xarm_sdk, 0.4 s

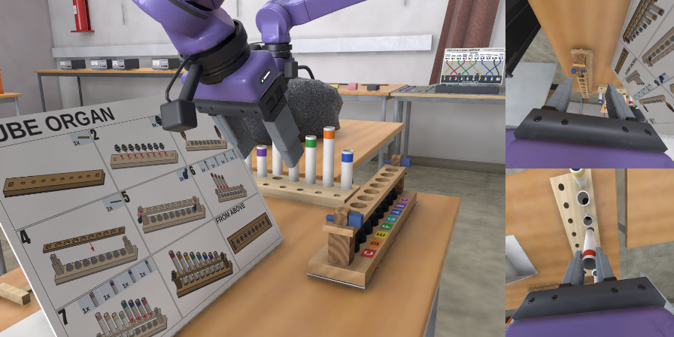R 633 -276 186, -1 0 -100, 6 -100 0, 24. L 380 180 216, -7 -57 -82, 99 -11 0, 62. Base. Camera 117 603 330, 54 -80 -27, -83 -55 -2
right.set_servo_cartesian([633.1, -275.9, 186.4, -180.0, 0.3, 3.2])
right.set_gripper_position(218)
left.set_servo_cartesian([380.2, 180.0, 216.1, -179.7, 35.0, 83.7])
left.set_gripper_position(557)
base.move(0.0, 0.0, 0.0)

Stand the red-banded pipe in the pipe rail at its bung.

right.set_servo_cartesian([601.2, -221.3, 226.9, -180.0, 0.2, -5.1])
right.set_gripper_position(2)
left.set_servo_cartesian([380.2, 180.1, 216.1, -179.7, 35.0, 83.8])
